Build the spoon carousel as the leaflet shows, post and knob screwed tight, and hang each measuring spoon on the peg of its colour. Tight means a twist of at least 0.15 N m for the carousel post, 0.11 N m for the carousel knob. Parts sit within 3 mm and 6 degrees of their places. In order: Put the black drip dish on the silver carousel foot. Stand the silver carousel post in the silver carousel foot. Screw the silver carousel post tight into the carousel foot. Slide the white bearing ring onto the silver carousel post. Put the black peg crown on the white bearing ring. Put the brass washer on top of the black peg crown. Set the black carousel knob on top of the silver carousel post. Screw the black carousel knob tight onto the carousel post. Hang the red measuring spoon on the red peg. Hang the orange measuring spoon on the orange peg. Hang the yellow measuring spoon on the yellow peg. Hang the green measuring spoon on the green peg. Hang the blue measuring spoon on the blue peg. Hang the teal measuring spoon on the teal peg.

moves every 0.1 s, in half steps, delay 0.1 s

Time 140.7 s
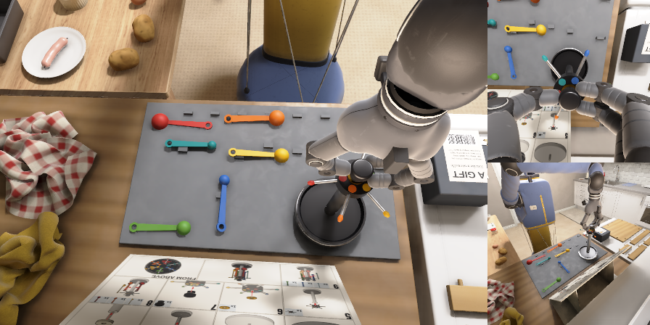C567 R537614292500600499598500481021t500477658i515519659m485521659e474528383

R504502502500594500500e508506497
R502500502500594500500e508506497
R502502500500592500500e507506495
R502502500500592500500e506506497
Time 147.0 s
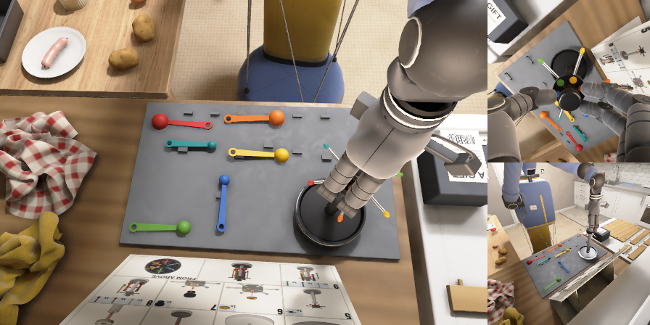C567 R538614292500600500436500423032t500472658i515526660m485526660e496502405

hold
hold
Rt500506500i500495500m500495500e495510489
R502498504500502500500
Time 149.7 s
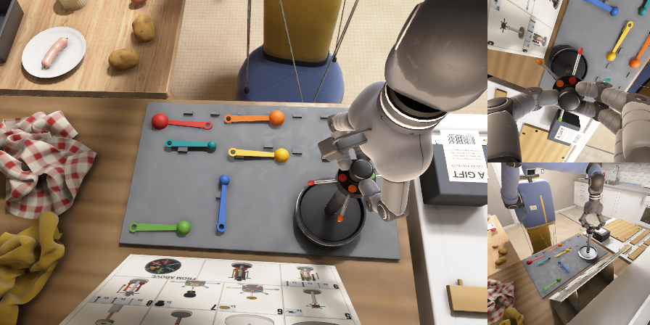C567 R538614292501600500489500599021t500476658i515519660m485521660e477522388

R502500504500596502500
R504500504500596500500
R504500502500594500500e500528480
R504500502502592500500e506520485
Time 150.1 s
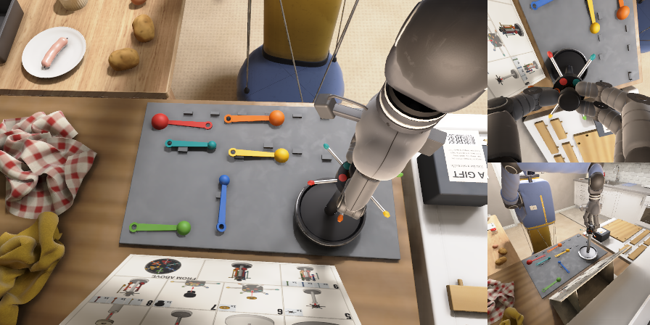C567 R537614292500600499559500581021t500476658i515519660m485521660e474527384

R504500502500592500500e507512491
R504500502500592500500e507508495
R502500502500592500500e509508493
R502500502500592500500e507506495
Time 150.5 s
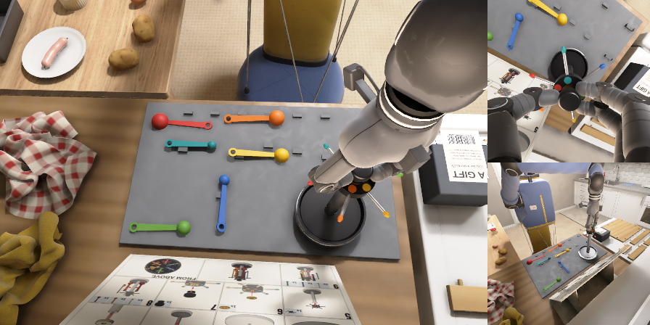C567 R537614292500600500595500531021t500476658i515519660m485521660e474528383

R504500502500592500500e507506495
R502500502500592500500e507506495
R502500502500594500500e506506495
R502500502500592500500e506506495
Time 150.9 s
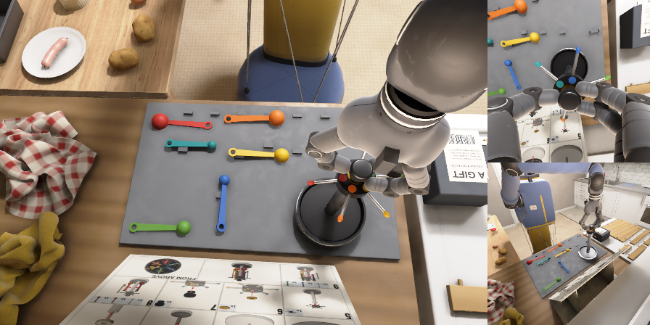C567 R538614292500600500588500453021t500476658i515519660m485521660e474528383

R502500502500592500500e506506495
R502500502500592500500e504508496
R502500502500592500500e504508496
R502500502500592500500e506506497
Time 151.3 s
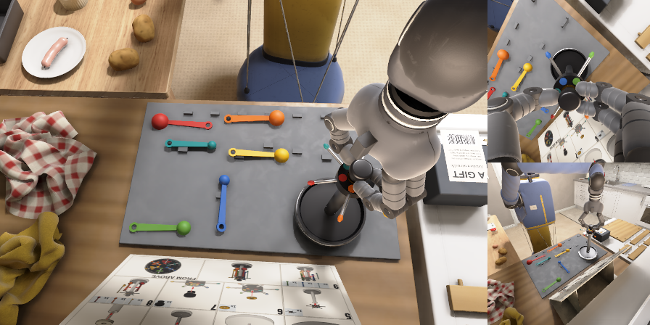C567 R538614292500600500544500410021t500476658i515519660m485521660e474528383

R502500502500572500500
R502500502498534500500
hold
hold
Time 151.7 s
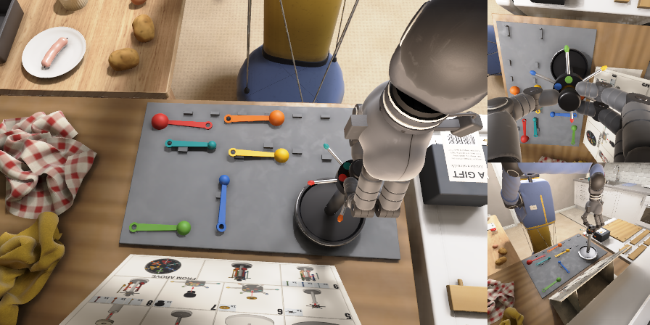C567 R538615292500600500494500400021t500476658i515519660m485521660e474529383

R500500502500500500500t500505498i500496498m500496498e508496503
Rt500502500i500499500m500499500e511492505
Rt500499500i500501500m500501500
R502498502500500500500t500498500i500502500m500502500
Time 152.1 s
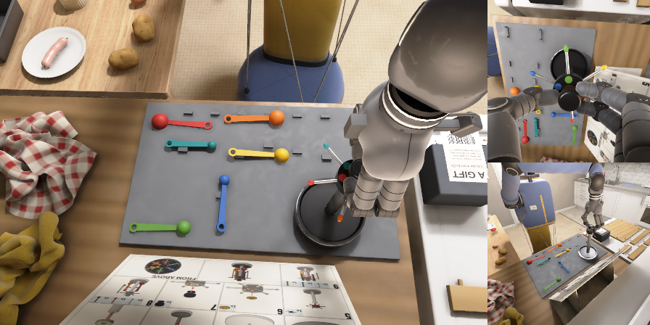C567 R538615292500600500494500400022t500476658i515519660m485521660e475527384

Rt500496500i500503500m500503500
R502500502500492500500t500496500i500504500m500504500
R502498504500456500500
R502496504500418500500t500499500i500504500e514482513
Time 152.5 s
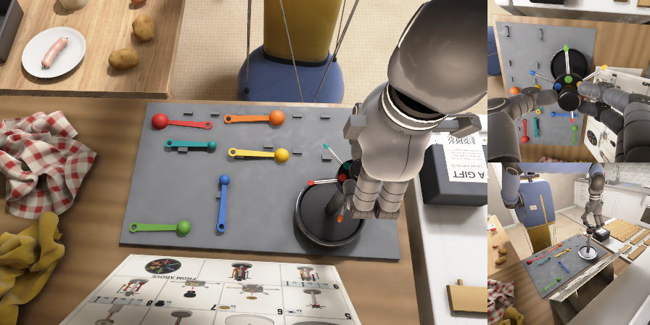C567 R538615292500600500496500400028t500472658i515522660m485524660e475527384

R502496502500404500500
R502496502500402500500e518476518
R500498502500402500500t500501501
R500498502500402500500
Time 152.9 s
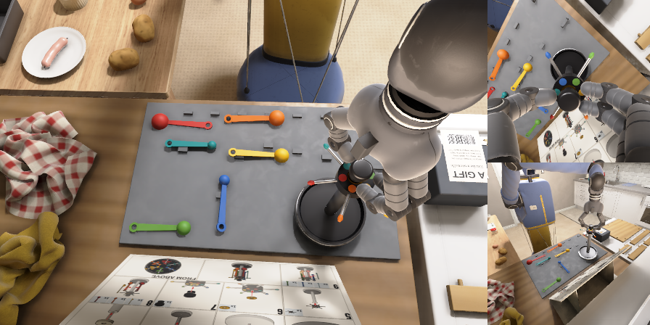C567 R538615292500600500560500420032t500471658i515526660m485526660e478521388

R502498500498402498500e516474520
R502496500498402498500
R502494502500402500500
R502496502500402500500
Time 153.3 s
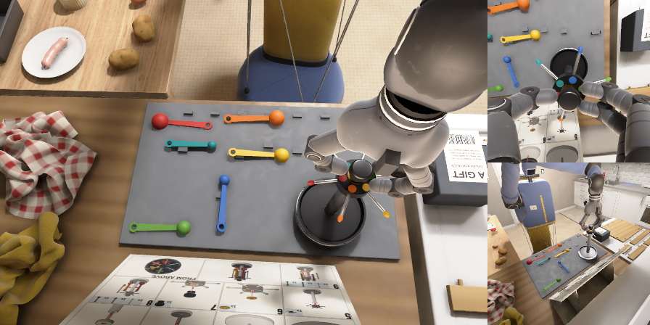C567 R538615292500600500599500484032t500472659i515526660m485526660e482514393

R502500500498402500500
R502498500498404500500e525478521
R502498502500404500500
R502494502498404500500
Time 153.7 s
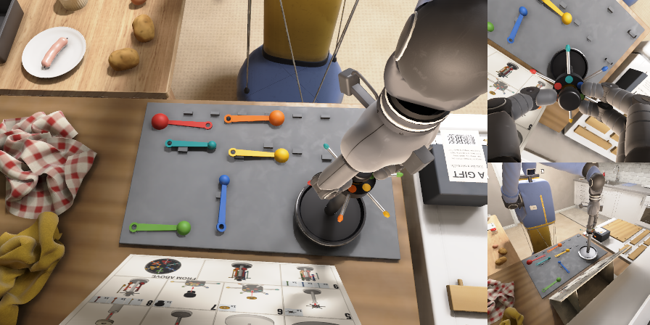C567 R538615292500600500583500556032t500472659i515526660m485526660e488509398

R504496502498402500500
R504498502500402500500
R502498502500406500500
R502496502498406498500
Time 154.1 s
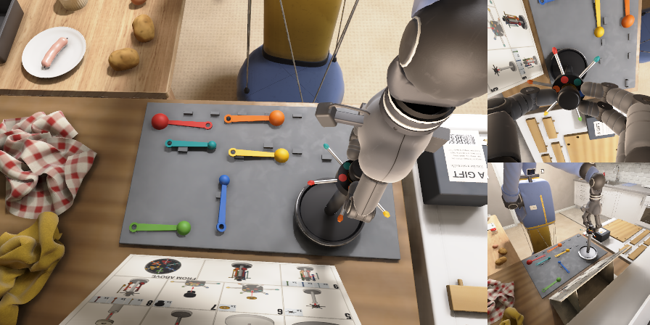C567 R538615292500600500522500598032t500472659i515526660m485526660e494504403

R502496502500408498500e504502500
R502496502500408500500e497508492
R502500502500406500500e497508492
R502498504498406500500e499506494
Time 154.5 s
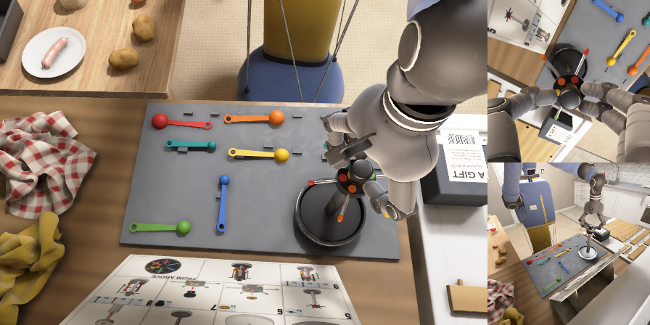C567 R538615292500600500452500587032t500472659i515526660m485526660e496503405

R502496504498408500500e499506494
R502496504500408500500e501506492
R502498502500408500500e503506492
R502498502500406500500e503506492
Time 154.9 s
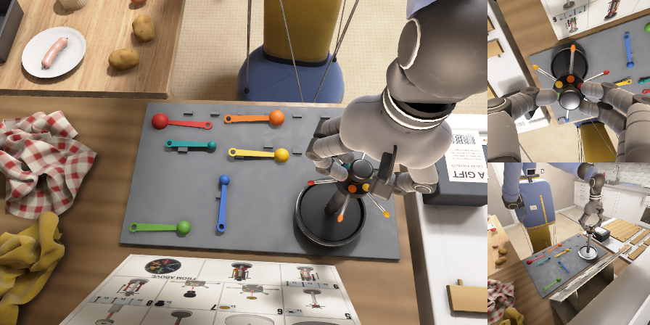C567 R538615292500600500406500533032t500472659i515526660m485526660e496503405

R502498502500428500500e501508494
R502498502498468500500
hold
R502496504500500500500
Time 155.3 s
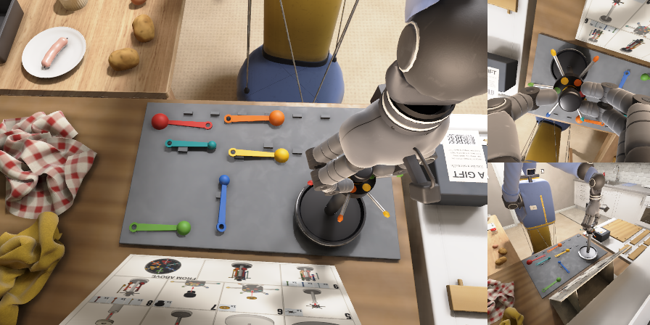C567 R538615292500600500401500483032t500472659i515526660m485526660e496503405

hold
hold
R502498502500502500500t500505500i500495500m500495500e496510486
R502498502e494512485
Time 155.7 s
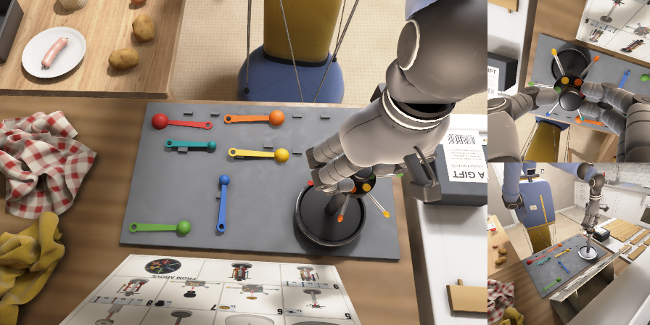C567 R538615292500600500401500483031t500472659i515526660m485526660e496502405

R500498502500502502500t500505500i500495500m500495500e499510488
R502498502t500498500i500495500m500500499e503510492
Ri500499500e503508494
R502498502500500500500t500501498i500499499m500497499
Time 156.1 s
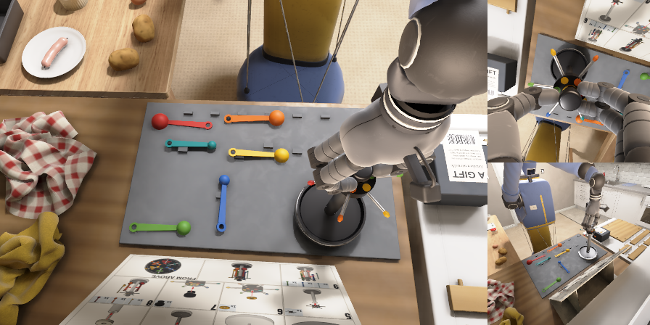C567 R538615292500600500401500485025t500475659i515521660m485523660e495503404

R502498502t500505497i500497498m500495498
Rt500504498i500498498m500496499
Ri500497499m500496499
R502498502500506500500t500503499
R504498502500536500500t500504499i500497499m500495499e479522474
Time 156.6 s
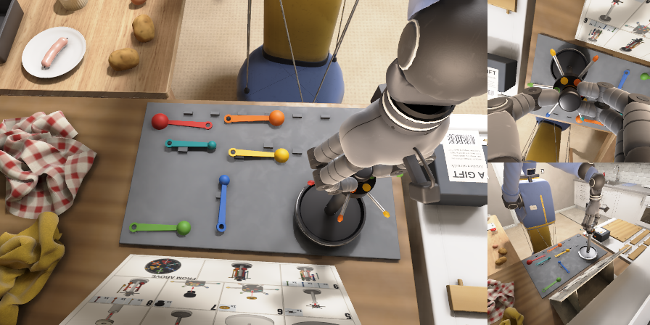C567 R538615292500600500401500485023t500475658i515521659m485522660e495503404

R504498502500568500500i500496499e456542453
R502500502500582500500t500505498m500494498e454552447
R500500502500586502500i500495498m500493497
R502498504500586502500t500506497
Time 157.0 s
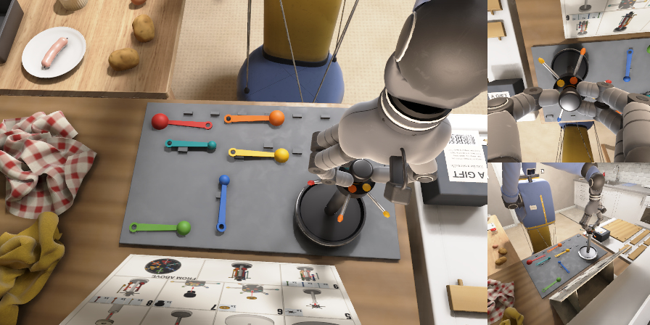C567 R538615292501600499404501527022t500476658i515520660m485521660e486509397

R504500504500586502500
R502498502502584500500
R502498504502582500500
R502500504500582502500
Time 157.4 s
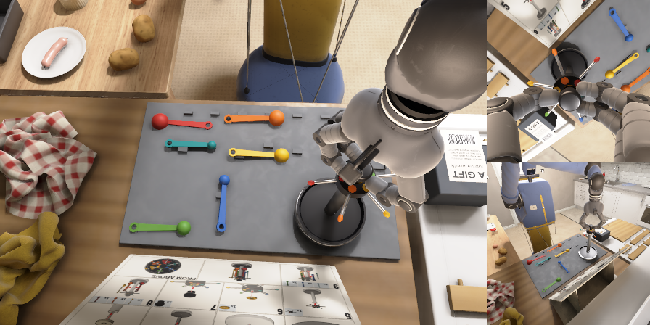C567 R538615292501600500440501580022t500476658i515520660m485521660e481515392

R502500504500580502500e500526480
R502498504500564500500e507514487
R504498504500544500500e512504497
R504498504500534500500
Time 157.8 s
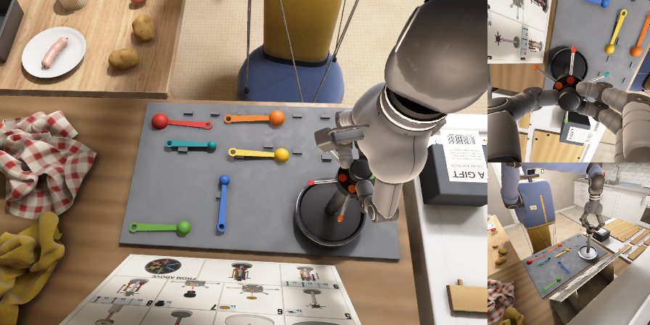C567 R538615292500600499493501600022t500476658i515520660m485521660e479519389

R504498504500532500500
R502500502500532500500
R502498502500532502500e511506495
R504498504502532502500e518498502
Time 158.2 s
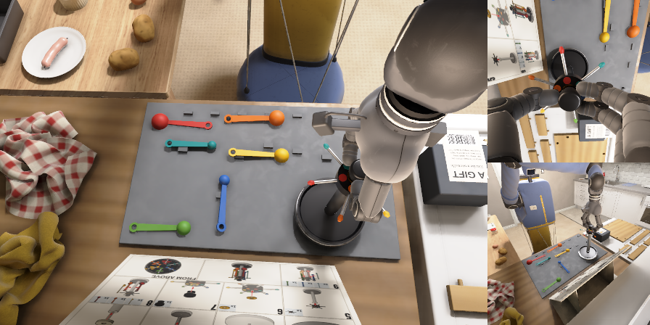C567 R537615292500600499519501598021t500476658i515520659m485521660e478520389

R504498504500532500500
R504498502500532500500
R502498502500532500500e509506495
R504498502500524500500
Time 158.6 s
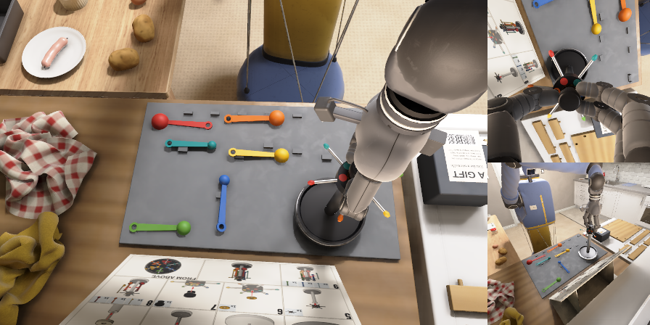C567 R537615292500600500543500591021t500476658i515519659m485521660e479520388

R504498504500516500500e510502499
R502498502500498500500e506506495
hold
hold
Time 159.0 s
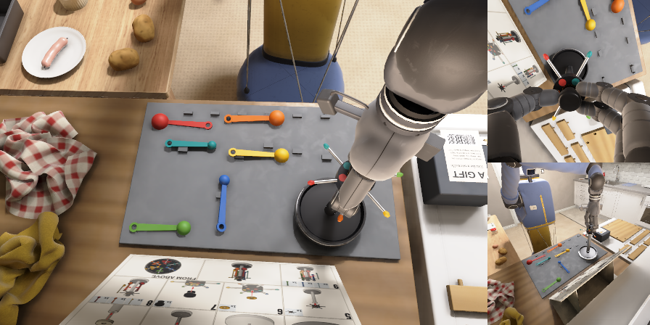C567 R537615292500600500551500586021t500476658i515519659m485521660e479519389

hold
hold
R504498502500504500500
R502498502500508500500
hold
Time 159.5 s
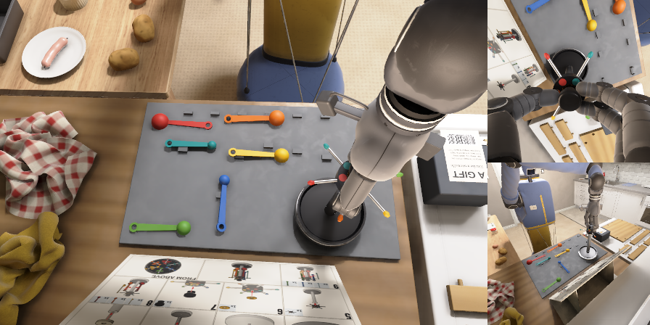C567 R537615292500600500552500585021t500476658i515519659m485521660e478520389

hold
R504498502500502502500t500504499i500497499m500495498
Rt500501500i500499500m500498500
R504496502500502500500t500499500i500501500m500501500
